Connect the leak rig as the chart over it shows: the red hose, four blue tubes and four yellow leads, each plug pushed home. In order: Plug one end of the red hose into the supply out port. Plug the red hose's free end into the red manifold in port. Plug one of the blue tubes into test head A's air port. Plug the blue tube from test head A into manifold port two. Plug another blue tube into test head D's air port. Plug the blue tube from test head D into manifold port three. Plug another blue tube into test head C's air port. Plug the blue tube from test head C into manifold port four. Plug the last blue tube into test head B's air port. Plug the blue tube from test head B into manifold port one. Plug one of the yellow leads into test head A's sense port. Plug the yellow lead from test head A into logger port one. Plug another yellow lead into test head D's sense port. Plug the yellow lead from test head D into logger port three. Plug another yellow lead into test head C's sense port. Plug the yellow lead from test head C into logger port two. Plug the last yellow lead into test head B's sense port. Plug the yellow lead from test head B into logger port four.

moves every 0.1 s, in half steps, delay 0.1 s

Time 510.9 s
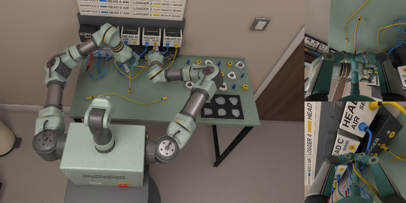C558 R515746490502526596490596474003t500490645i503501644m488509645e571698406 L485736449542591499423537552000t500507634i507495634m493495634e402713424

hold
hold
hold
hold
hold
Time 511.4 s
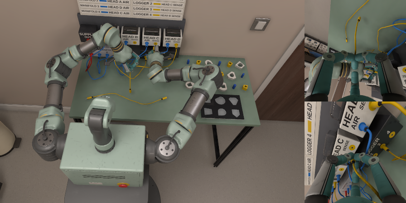C558 R515746490502526596490596474003t500490645i503501644m488509645e571698406 L485736449542591499423537552000t500507634i507495634m493495634e402713424

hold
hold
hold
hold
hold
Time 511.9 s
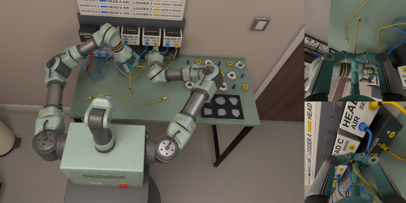C558 R515746490502526596490596474003t500490645i503501644m488509645e571698406 L485736449542591499423537552000t500507634i507495634m493495634e402713424

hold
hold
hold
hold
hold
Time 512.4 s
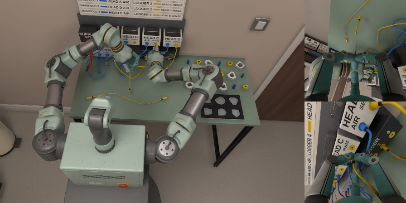C558 R515746490502526596490596474003t500490645i503501644m488509645e571698406 L485736449542591499423537552000t500507634i507495634m493495634e402713424

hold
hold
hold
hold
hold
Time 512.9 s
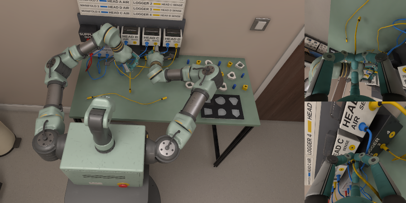C558 R515746490502526596490596474003t500490645i503501644m488509645e571698406 L485736449542591499423537552000t500507634i507495634m493495634e402713424

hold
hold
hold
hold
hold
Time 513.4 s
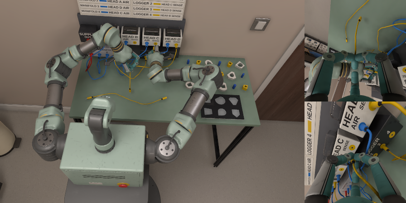C558 R515746490502526596490596474003t500490645i503501644m488509645e571698406 L485736449542591499423537552000t500507634i507495634m493495634e402713424

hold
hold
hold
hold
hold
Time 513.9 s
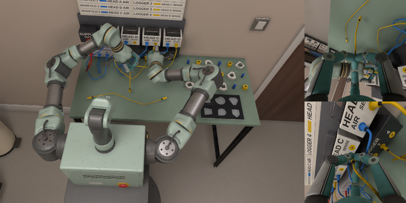C558 R515746490502526596490596474003t500490645i503501644m488509645e571698406 L485736449542591499423537552000t500507634i507495634m493495634e402713424

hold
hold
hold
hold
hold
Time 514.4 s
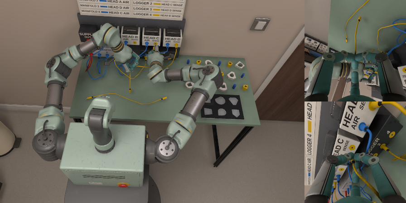C558 R515746490502526596490596474003t500490645i503501644m488509645e571698406 L485736449542591499423537552000t500507634i507495634m493495634e402713424

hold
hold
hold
R500498498502498500500 L498496498
R500498502506498499500 L498496502
R502500504510498501500 L501496508
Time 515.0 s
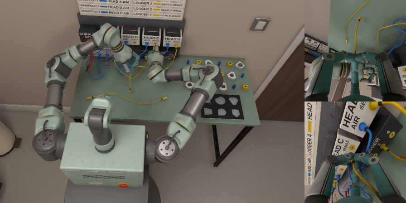C558 R515746490502526597490596474003t500490645i503501644m488509645e571698406 L485736449542591499423537552000t500507634i507495634m493495634e402713424

R503500508514498501500 L501496510
R505502508514496499500 L501496512
R505502508516496498500 L501498512
R507502507516496498500 L501498512
R507502507516496500500 L499496512
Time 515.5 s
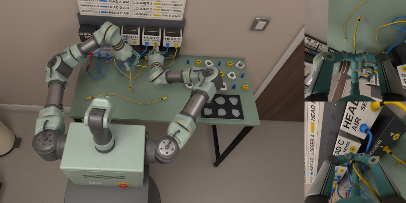C558 R516746492500518598490598482003t500490645i503501644m488509645e571702406 L485736452542591499423537552000t500507634i507495634m493495634e404712424

R507502507514496499500 L499494510
R505502506512496499500 Lm506506494
hold
L496494498i493505495
R502498498
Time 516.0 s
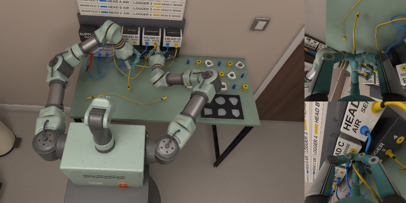C558 R517747494500510600490599490003t500490645i503501644m488509645e572707406 L486736455542591499423537552000t500507634i507495634m495496633e405711424

hold
Lm505504496
hold
hold
hold
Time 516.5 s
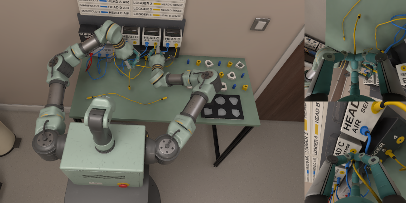C558 R517747494500509600490599491003t500490645i503501644m488509645e572707406 L486736455542591499423537552000t500507634i507495635m495496633e405711424

hold
hold
hold
hold
hold
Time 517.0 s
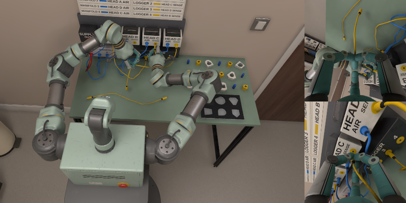C558 R517747494500509600490599491003t500490645i503501644m488509645e572707406 L486736455542591499423537552000t500507634i507495635m495496633e405711424

hold
hold
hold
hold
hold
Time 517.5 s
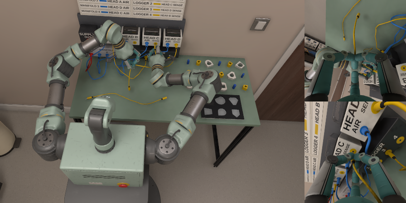C558 R517747494500509600490599491003t500490645i503501644m488509645e572707406 L486736455542591499423537552000t500507634i507495635m495496633e405711424

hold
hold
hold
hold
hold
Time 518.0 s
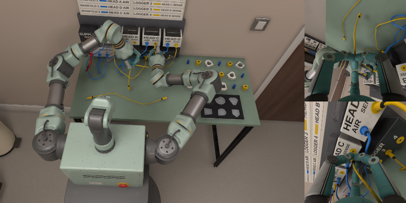C558 R517747494500509600490599491003t500490645i503501644m488509645e572707406 L486736455542591499423537552000t500507634i507495635m495496633e405711424

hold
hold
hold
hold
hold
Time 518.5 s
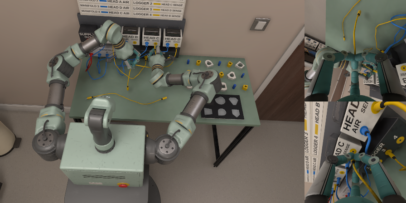C558 R517747494500509600490599491003t500490645i503501644m488509645e572707406 L486736455542591499423537552000t500507634i507495635m495496633e405711424

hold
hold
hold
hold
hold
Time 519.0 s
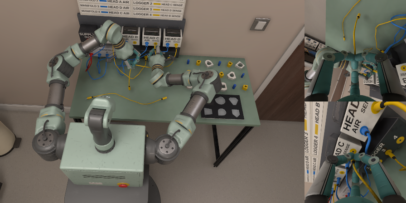C558 R517747494500509600490599491003t500490645i503501644m488509645e572707406 L486736455542591499423537552000t500507634i507495635m495496633e405711424

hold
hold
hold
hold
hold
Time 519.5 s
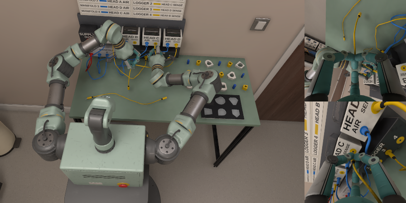C558 R517747494500509600490599491003t500490645i503501644m488509645e572707406 L486736455542591499423537552000t500507634i507495635m495496633e405711424

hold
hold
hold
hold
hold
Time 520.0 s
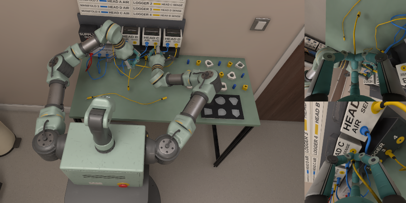C558 R517747494500509600490599491003t500490645i503501644m488509645e572707406 L486736455542591499423537552000t500507634i507495635m495496633e405711424

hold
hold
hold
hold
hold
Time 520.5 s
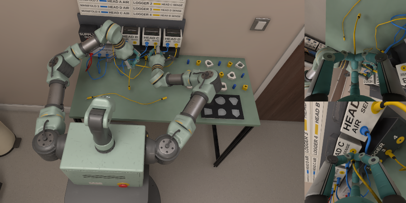C558 R517747494500509600490599491003t500490645i503501644m488509645e572707406 L486736455542591499423537552000t500507634i507495635m495496633e405711424

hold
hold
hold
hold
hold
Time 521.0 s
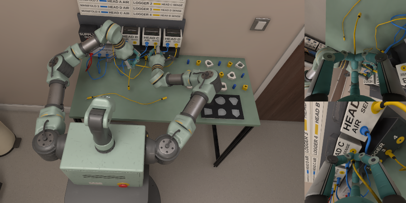C558 R517747494500509600490599491003t500490645i503501644m488509645e572707406 L486736455542591499423537552000t500507634i507495635m495496633e405711424

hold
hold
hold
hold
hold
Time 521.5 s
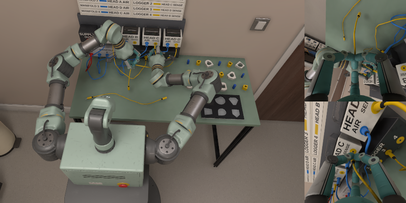C558 R517747494500509600490599491003t500490645i503501644m488509645e572707406 L486736455542591499423537552000t500507634i507495635m495496633e405711424

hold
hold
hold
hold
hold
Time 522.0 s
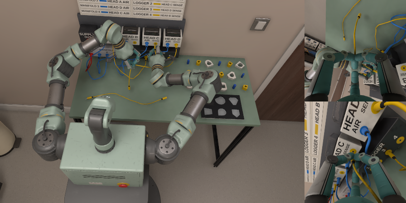C558 R517747494500509600490599491003t500490645i503501644m488509645e572707406 L486736455542591499423537552000t500507634i507495635m495496633e405711424

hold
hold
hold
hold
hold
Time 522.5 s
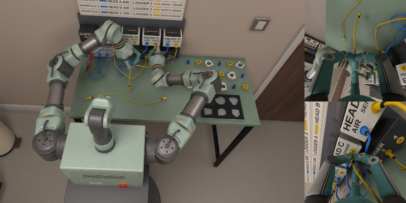C558 R517747494500509600490599491003t500490645i503501644m488509645e572707406 L486736455542591499423537552000t500507634i507495635m495496633e405711424

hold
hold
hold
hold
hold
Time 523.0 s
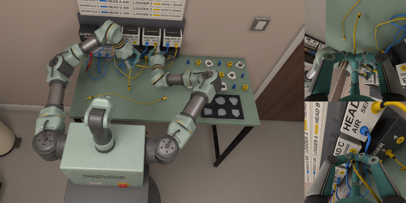C558 R517747494500509600490599491003t500490645i503501644m488509645e572707406 L486736455542591499423537552000t500507634i507495635m495496633e405711424

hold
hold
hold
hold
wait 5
R502500500
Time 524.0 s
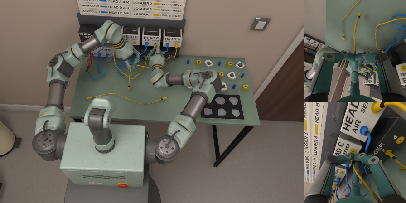C558 R517747494500509600490599491003t500490645i503501644m488509645e572707406 L486736455542591499423537552000t500507634i507495635m495496633e405711424

R504500502
R504500504 L496494500
R505500508 L494494505
R503498510 L497494506
R501498510m508494495 L499496506
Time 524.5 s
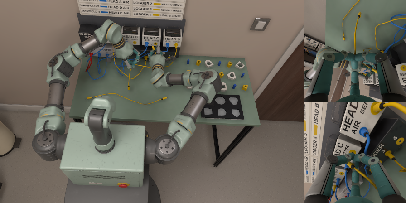C558 R517747494500509600490599491000t500491645i501501643m491506644e572707406 L486736455542591499423537552000t500507634i507495635m495496633e406711424

Rt500501502i501500503m499499503
R498496502 L498498500
Rt500503501i500499502m501498502
Rt500506500i497498501m504497500
Rt500507499i497498500m506496499
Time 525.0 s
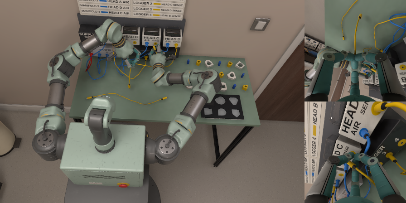C558 R518747496499509600491599491002t500489647i503502647m489507647e572707406 L486736456542591499423537552000t500507634i507495635m495496633e406710424

Rt500508498m506496499
Rt500509498m507496498
Rm508495498
Rm509495498
Rt500509496i493494496m508495496
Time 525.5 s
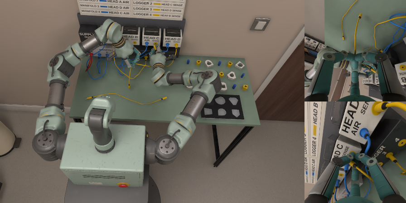C558 R518747496499509600491599491000t500493650i504504649m491505649e572707406 L486736456542591499423537552000t500507634i507495635m495496633e406711424

Rt500513493i487490491m514492491
Rt500517490i482487487m519490487
Rt500518490i482487487m519489487
hold
hold
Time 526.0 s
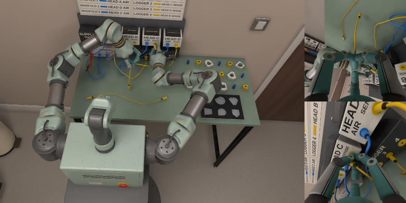C558 R518747496499509600491599491000t500495649i503505649m492503649e572707406 L486736456542591499423537552000t500507634i507495635m495496633e406711424

hold
hold
hold
hold
hold
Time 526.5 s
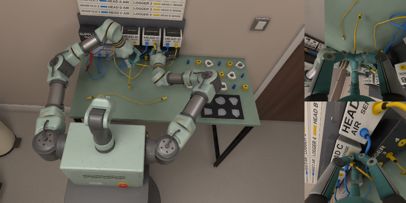C558 R518747496499509600491599491000t500495649i503505649m492503649e572707406 L486736457542591499423537552000t500507634i507495635m495496633e406711424

hold
R492492481486502499500 L494496477
R484484461470504501500 L490496457
R484472443466506503500e499432490 L489496453502504500500
R487468433471508507500 L490496465504508500500
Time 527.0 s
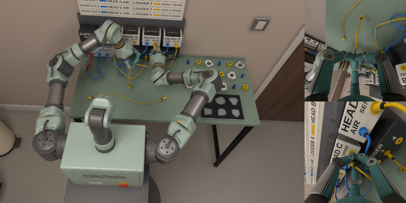C558 R518747495500513599491599487000t500495649i503505649m492503649e572704406 L486736455542591499423537552000t500507634i507495635m495497633e404711424

R495468434477510512500 L490498481506514499500
R498470438480512516500 L489498491506516499500
R495476446478514518500 L485496493506518499500
R489480453476514521500t500501498i500497498m504499498 L481494490508518499500
R482486460474516523500 L474492484508518499500
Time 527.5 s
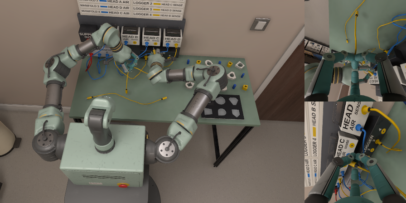C558 R516742481504533594481593468000t500495649i503505649m492503649e574693402 L484736449542591499427535559000t500507634i507495635m495497633e401712424

R478488462472518525500 L470490481508518499500
R474490466473520527500t500504498i498497498m506498498 L468488481508518499500
R475490468471520527500t500507496i494495495m509496495 L466488481508518499500
R475492470471518527500 L468490479508518499500
R477492470471518527500t500508496i492494495m510495494 L468490479508516501500
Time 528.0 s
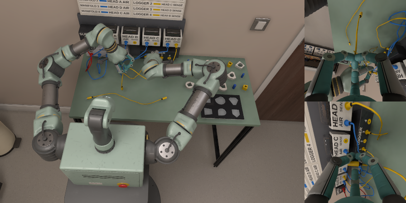C558 R512740473508552585460580455000t500493648i505505648m492503649e571685402 L478734447543590499436531570000t500507634i507495635m495497633e395711422

R479494470471520529500t500511494i488491492m515492491 L470490477508516501500
R479494468471520529500t500512494i487491492 L470490477508518501500
R481498468471520527500i488491492 L472490477508518499500
R481504468471518527500t500511494 L472490479508518499500
R482514466471518527500t500510495i489492493m514493492 L474488481508518499500
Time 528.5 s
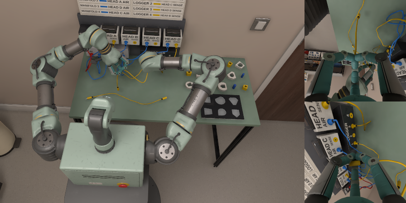C558 R507740466505573568436555447000t500494647i504505647m493503648e568679401 L471733442542591499447526581000t500507634i507495635m495497633e388710421

R482522462471520529500e498500500 L476488480508518499500
R484532457471520529500 L480488478508518499500
R483538455471520527500m513493492 L482490478508516499500
R483542455471518527500i490492493 L482490478508516501500
R483544455471518527500 L484490478508518501500
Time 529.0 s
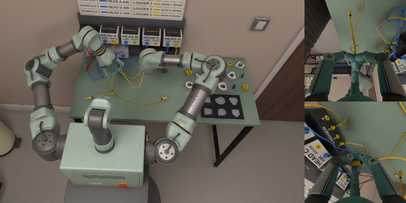C558 R503746457497586550419528448000t500494648i504505647m493503648e568679401 L466731438543590499459521589000t500507634i507495635m495497633e382709419

R485546455471518529500i489492493 L484488478508518501500
R485546453469520529500 L484488480508518499500
R485544455471520529500 L488490479508518499500
R484544457471518527500 L492492479506518501500
R484546461471518527500 L500490478507518507500
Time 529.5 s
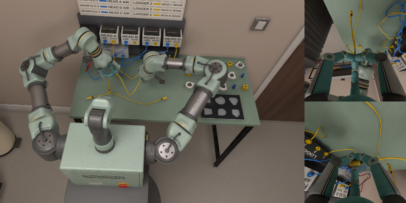C558 R500756448484594531409498458000t500494648i504505647m493503648e572686401 L463729434543590499471515595000t500507634i507495635m495497633e378708417

R484548463471518527500 L510490477507518513500
R485548467471520529500 L526490475508518519500
R485548471471520529500 L536490476509518525500
R483548476471520529500 L542488476507518529500i493505494
R483548476473518527500t500509495i490492493m513494492 L540488476507516529500
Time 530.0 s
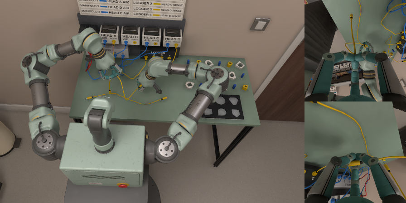C558 R496767440467593514408471475000t500494648i504505647m493503648e577696401 L465727429533594499483507598000t500507634i507495635m495497633e384701419

R488532481482512518500t500497499i501499498m502500497 L528490483504512520500
R493514489491506509500t500480500i522511501m481512500
Rt500464500i533517500m471518499
Rt500464500i533518500m468519500
Rt500477499
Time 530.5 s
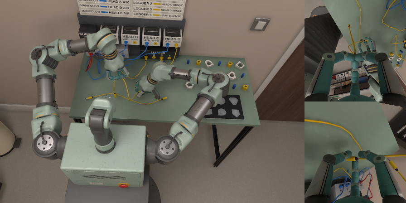C558 R494774437456590505411457487033t500474648i521512648m479512648e579704401 L471726427519598499491503600000t500507634i507495635m495497633e394692420

R500498498i510506499
Rt500497499
hold
hold
hold
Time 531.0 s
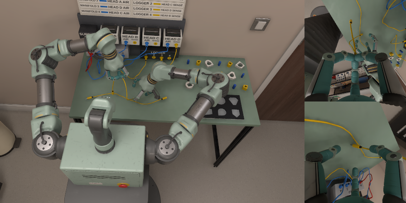C558 R494774437456590505411457487081t500451647i542524647m458524647e579704401 L471726427520598499490503600000t500507634i507495635m495497633e394692420

hold
hold
hold
hold
hold
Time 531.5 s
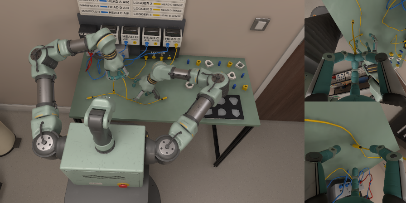C558 R494774437456590505411457487081t500451646i542524647m458524647e579704401 L471726427520598499490503600000t500507634i507495635m495497633e394692420

R502498498
R516496496494502505500
R536494496491506509500
R552492497487508511500
R560494498487510513500 L502498496500500502500
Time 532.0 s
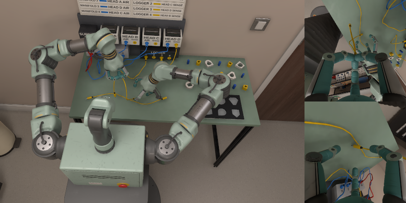C558 R496773437454589504411455489081t500451646i542524647m458524647e582705399 L471726427520598499490503600000t500507634i507495635m495497633e394692420

R560494498487510513500 L511496493501504508500
R556494496487508513500 L523494488501508514500
R552494495487508511500 L533492485502512518500
R548498493487508511500t500504500i496498500m504498500e525512471 L537490484502514520500
R541502490489506509500t500511500i491495500m509495500 L535490484502514522500
